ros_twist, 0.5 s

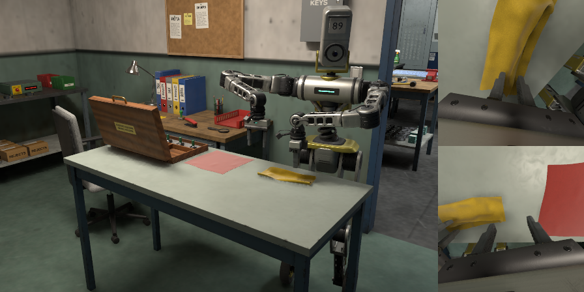R 358 -250 143, 1 0 -100, 4 -100 0, 64. L 345 -60 67, 0 1 -100, -100 -9 0, 24. Base. Camera 1953 413 680, -84 -45 -30, -47 88 -1

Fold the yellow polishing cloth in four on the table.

right_twist: {linear: {x: 0.000, y: 0.000, z: 0.000}, angular: {x: 0.00, y: 0.00, z: 0.00}}
right_gripper: {position: 0.064}
left_twist: {linear: {x: -0.004, y: -0.022, z: -0.087}, angular: {x: 0.01, y: -0.01, z: -0.09}}
left_gripper: {position: 0.023}
cmd_vel: {linear: {x: 0.000, y: 0.000}, angular: {z: 0.000}}
